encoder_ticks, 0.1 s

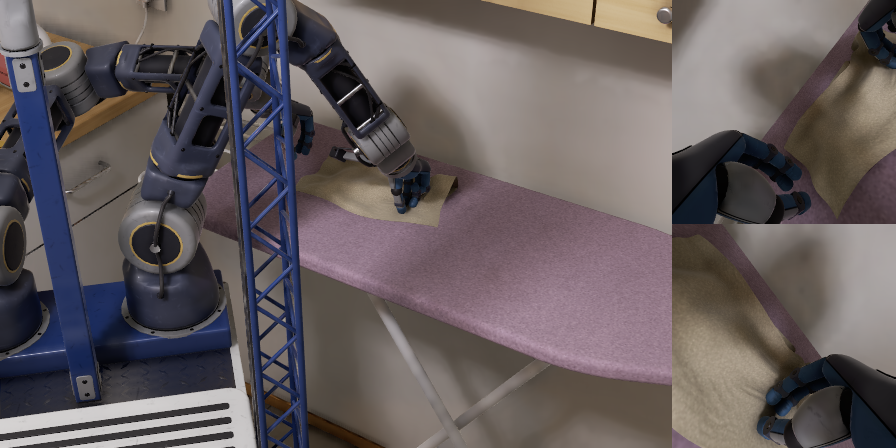R joints 103 19 26 131 86 13 -121, 344 -536 892, 0 -1 -100, 73 -68 0, 10, tips 13 27 105, 20 50 105, 5 50 105, -8 34 55. L joints -16 76 101 104 -110 87 74, 452 -371 955, 0 0 -100, -69 72 0, 11, tips 13 -28 105, 20 -51 106, 5 -51 106, -8 -33 56. Torso joints 463. Camera -1206 -165 1906, 82 -13 -55, -18 -98 -3
3225,2269,2347,3540,3029,2199,676,10,13,27,105,20,50,105,5,50,105,-8,34,55,1862,2916,3194,3227,796,3038,2895,11,13,-28,105,20,-51,106,5,-51,106,-8,-33,56,463

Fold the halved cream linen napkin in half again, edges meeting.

3234,2267,2350,3555,3082,2197,624,10,13,28,105,20,51,106,5,51,105,-8,34,55,1862,2915,3194,3226,797,3039,2894,11,13,-28,105,20,-51,106,5,-51,106,-8,-33,56,462
